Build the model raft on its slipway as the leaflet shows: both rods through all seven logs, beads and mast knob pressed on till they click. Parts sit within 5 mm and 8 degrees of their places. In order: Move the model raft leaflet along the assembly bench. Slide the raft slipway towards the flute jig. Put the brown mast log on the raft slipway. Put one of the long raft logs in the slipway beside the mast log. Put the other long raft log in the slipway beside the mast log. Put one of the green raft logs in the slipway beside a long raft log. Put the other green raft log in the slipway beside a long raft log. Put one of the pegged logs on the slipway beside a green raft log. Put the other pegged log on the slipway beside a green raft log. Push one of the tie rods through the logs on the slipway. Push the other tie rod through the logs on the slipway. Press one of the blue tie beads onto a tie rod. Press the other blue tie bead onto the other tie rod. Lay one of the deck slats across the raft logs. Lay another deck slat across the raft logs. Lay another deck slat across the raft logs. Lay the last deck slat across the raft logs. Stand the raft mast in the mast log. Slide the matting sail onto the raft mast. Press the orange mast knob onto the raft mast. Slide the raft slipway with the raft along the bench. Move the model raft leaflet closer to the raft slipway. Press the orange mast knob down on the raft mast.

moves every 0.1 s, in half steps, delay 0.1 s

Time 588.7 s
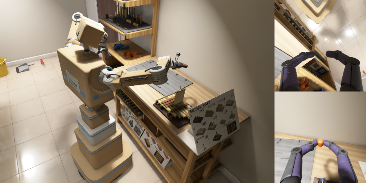C538 R587681556572537559563500423011t500487645i500514646e519643457 L421709636493600503401493510028t500522630i500478631e376623647

B448489458
B458491466
B472493478
B487497490
hold
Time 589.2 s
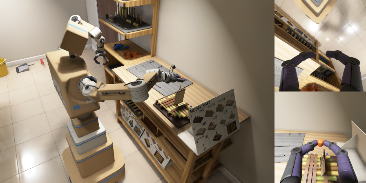C538 R574681517578537550554500416011t500487645i500514646e499643432 L419710617494600503403493522028t500522630i500478631e377623635

hold
hold
hold
hold
hold
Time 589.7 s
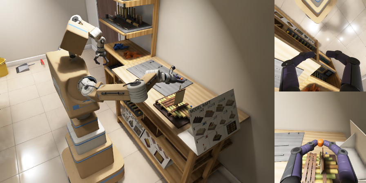C538 R575681517578538549553500415011t500487645i500514646e498643431 L420710617494600503403493522028t500522630i500478631e376623635

hold
R496506499
R495512495502500498500
R495516493
R497516495502502498500
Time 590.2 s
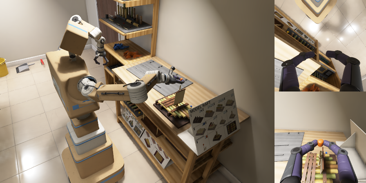C538 R575683517578537550554500416011t500487645i500514646e499645430 L420710617494600503403493522028t500522630i500478631e376623635

R497518495
R497516497502500498500
R497508497
hold
hold
